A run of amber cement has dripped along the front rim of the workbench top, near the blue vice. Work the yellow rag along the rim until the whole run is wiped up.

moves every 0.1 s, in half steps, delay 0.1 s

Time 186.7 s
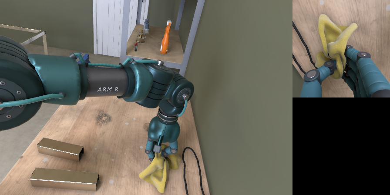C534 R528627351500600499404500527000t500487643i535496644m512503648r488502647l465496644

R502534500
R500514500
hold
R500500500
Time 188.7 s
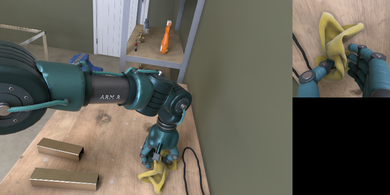C534 R528630351501600499404501527035t500473645i535526647m512526646r488526646l465526647

R498454500t500487500i500512500m500512500r500512500l500512500
R494442498t500487500i500512500m500512500r500512500l500512500
R490430494t500486500i500512500m500512500r500512500l500512500
R485420489t500486500i500512500m500512500r500512500l500512500
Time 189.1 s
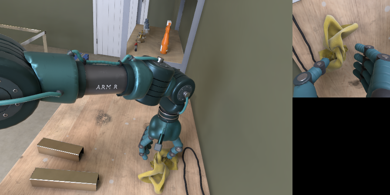C534 R527618350501600500404501527061t500460645i535540647m512540647r488540647l465540647

R479420485r500508500
R477430485
R477446487
R479456487
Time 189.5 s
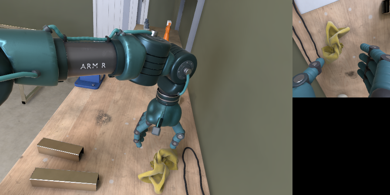C534 R522603347501600500404501527078t500451645i535548647m512548647r488547647l465548647

R485468489
R490480494
R494488496
hold
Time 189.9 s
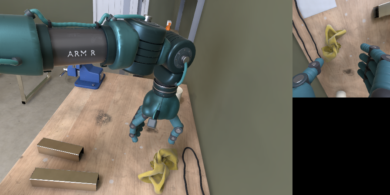C534 R520598346501600500404501527079t500450645i535548647m512548647r488548647l465548647

R500500500
hold
hold
hold
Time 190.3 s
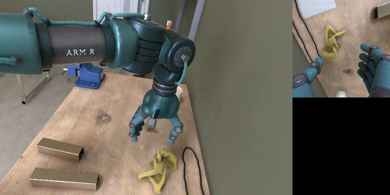C534 R520598346501600500404501527079t500450645i535548647m512548647r488548647l465548647

hold
hold
hold
hold
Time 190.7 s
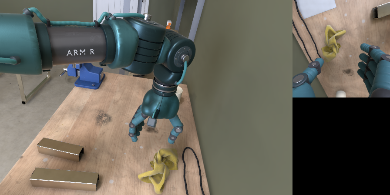C534 R520598346501600500404501527079t500450645i535548647m512548647r488548647l465548647

hold
hold
hold
hold
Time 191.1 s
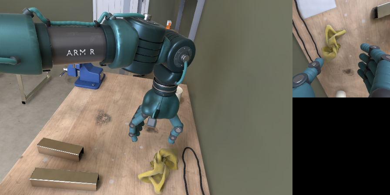C534 R520598346501600500404501527079t500450645i535548647m512548647r488548647l465548647

hold
hold
hold
hold
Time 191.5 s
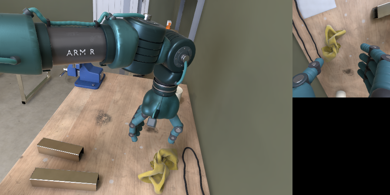C534 R520598346501600500404501527079t500450645i535548647m512548647r488548647l465548647

done
